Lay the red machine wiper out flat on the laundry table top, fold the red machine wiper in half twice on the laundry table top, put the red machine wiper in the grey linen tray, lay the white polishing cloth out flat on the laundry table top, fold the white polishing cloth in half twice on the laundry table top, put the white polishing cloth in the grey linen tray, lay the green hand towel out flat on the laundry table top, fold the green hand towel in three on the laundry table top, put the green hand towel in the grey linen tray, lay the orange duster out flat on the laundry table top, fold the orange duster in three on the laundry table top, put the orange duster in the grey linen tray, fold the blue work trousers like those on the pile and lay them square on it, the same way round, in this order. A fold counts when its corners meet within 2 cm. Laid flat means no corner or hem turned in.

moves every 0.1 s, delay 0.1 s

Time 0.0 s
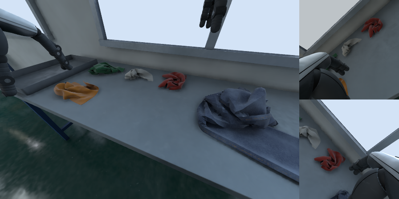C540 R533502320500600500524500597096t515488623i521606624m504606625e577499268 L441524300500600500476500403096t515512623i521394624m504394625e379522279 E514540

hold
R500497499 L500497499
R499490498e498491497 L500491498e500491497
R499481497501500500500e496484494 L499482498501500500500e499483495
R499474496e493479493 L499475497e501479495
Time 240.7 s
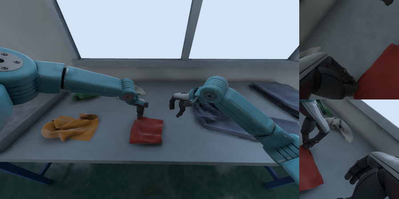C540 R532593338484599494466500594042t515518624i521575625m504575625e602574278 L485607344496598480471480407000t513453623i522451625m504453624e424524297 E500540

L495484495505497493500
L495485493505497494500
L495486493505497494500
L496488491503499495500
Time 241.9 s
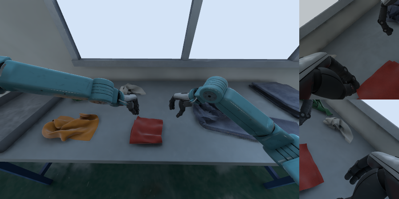C540 R532593338484599494466500594042t515518624i521575625m504575625e602575278 L482591334519598495474500403000t514451622i524453625m505452624e403516287 E500540

Lt502489495i496508496m500504498
Lt504490496m500504498
Lt504486494i499510495m500505497
hold
Li499511495
Lt505484493i500512495m501506497
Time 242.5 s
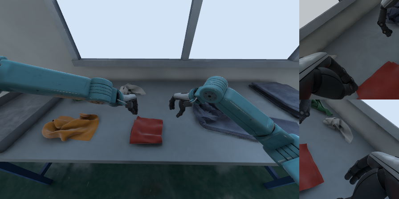C540 R532593338484599494466500594042t515518624i521575625m504575625e602575278 L482591334520598494474499403000t512451622i520452624m504450624e403516287 E500540

hold
Lt504487494i498510495
Lt502491496i495505498m500505498
Lt502490495i496506497
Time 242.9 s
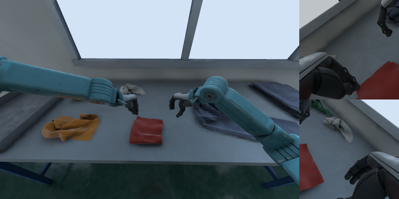C540 R532593338484599494466500594042t515518624i521575625m504575625e602575278 L482591334520598494474499403000t513450622i521453624m504450625e403516287 E500540

Li498508496
Lt504492497i499507497m500504498
Lt504487494i499509496m501506497
Lm501506497
Lt504490496i498507497m501505498
Lt503489495i498507496
Lt503490495
Lt504489495
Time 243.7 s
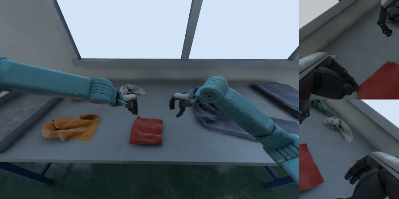C540 R532593338484599494466500594042t515518624i521575625m504575625e602575278 L482591334520598494474499403000t513450622i522454624m504450625e403516287 E500540

Lt504485493i497510495m500507496
Lt504483492i497511495m501508496
hold
Lt506485493i500510495m501507497
Lt504487494i498508496
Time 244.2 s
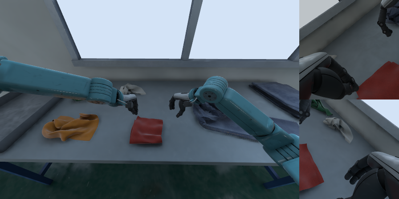C540 R532593338484599494466500594042t515518624i521575625m504575625e602575278 L482591334520598494474499403000t514449622i523454624m505450625e403516287 E500540

Lt503489495i496506497m500506497
Lt502490496i496505498
Lt503490495i497507497
hold
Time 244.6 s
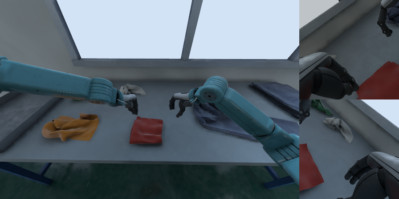C540 R532593338484599494466500594042t515518624i521575625m504575625e602575278 L482591334520598494474499403000t513449622i521454624m504450625e403516287 E500540

Lt504492496i499507497m501505498
Lt505488495i499508496m501507497
Lt505487494i499509495
hold
Lt506485493i500510495m501508496
L501502503499498501500t506487494i501509496m501507496
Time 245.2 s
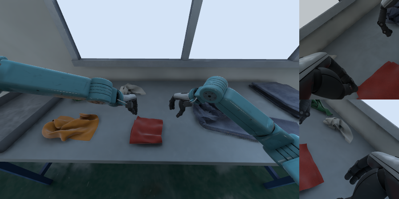C540 R532593338484599494466500594042t515518624i521575625m504575625e602575278 L482591334520598494474499403000t511450622i519454623m504449625e403516287 E500540

L502508509496494504500t505497498i501501499m501502498
L504512514493491507500t503508501i501493501m500497499
L506514515492490508500t502517503i500487502m500493500
L506513515493489508500t502514504i501490503m500495501
